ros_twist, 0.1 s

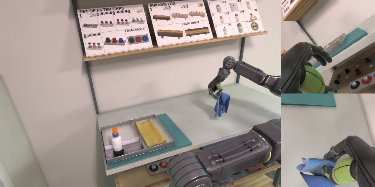R 572 -7 181, -21 -20 -96, 70 65 -29, 0, tips 15 42 123, 23 55 125, 6 55 124, -10 43 56, -22 42 51. L 311 382 1, 70 5 -71, -71 -5 -70, 52, tips 15 -13 124, 23 -80 125, 6 -81 125, -10 -40 66, -21 -39 60. Base. Camera -248 731 699, 88 -26 -41, -32 -94 -9

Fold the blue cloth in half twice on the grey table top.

right_twist: {linear: {x: 0.002, y: 0.000, z: -0.007}, angular: {x: -0.24, y: 0.24, z: 0.16}}
right_gripper: {position: 0.000}
right_thumb: {thumb_x: 0.000, thumb_y: 0.000, thumb_z: 0.000}
right_index: {index_x: 0.000, index_y: 0.000, index_z: 0.000}
right_middle: {middle_x: 0.000, middle_y: 0.000, middle_z: 0.000}
right_ring: {ring_x: 0.000, ring_y: 0.000, ring_z: 0.000}
right_little: {little_x: 0.000, little_y: 0.000, little_z: 0.000}
left_twist: {linear: {x: 0.000, y: 0.000, z: 0.000}, angular: {x: 0.00, y: 0.00, z: 0.00}}
left_gripper: {position: 0.052}
left_thumb: {thumb_x: 0.000, thumb_y: 0.000, thumb_z: 0.000}
left_index: {index_x: 0.000, index_y: 0.000, index_z: 0.000}
left_middle: {middle_x: 0.000, middle_y: 0.000, middle_z: 0.000}
left_ring: {ring_x: 0.000, ring_y: 0.000, ring_z: 0.000}
left_little: {little_x: 0.000, little_y: 0.000, little_z: 0.000}
cmd_vel: {linear: {x: 0.000, y: 0.000}, angular: {z: 0.00}}
